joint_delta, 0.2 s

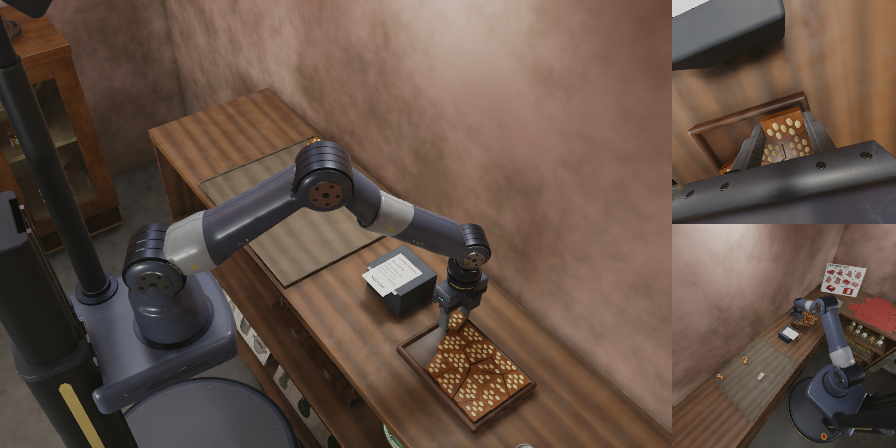R joints 25 64 55 0 61 -120, 597 -254 43, 0 0 -100, 100 8 0, 51. Torso joints 497. Base. Camera -34 -854 1130, 35 63 -69, 87 -49 0

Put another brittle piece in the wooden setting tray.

R500502499500499504496 B500500500
